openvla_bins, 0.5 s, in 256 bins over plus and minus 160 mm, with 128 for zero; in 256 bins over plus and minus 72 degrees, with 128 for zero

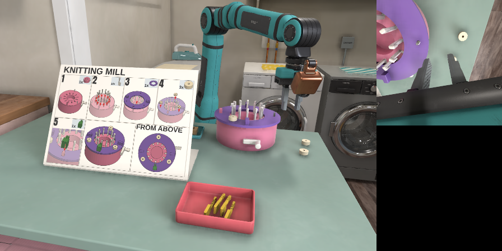R 329 -62 911, -2 94 35, 100 -1 7, 32. Camera 399, 1 -94 -35

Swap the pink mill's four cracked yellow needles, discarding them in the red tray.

170 169 147 129 57 102 75
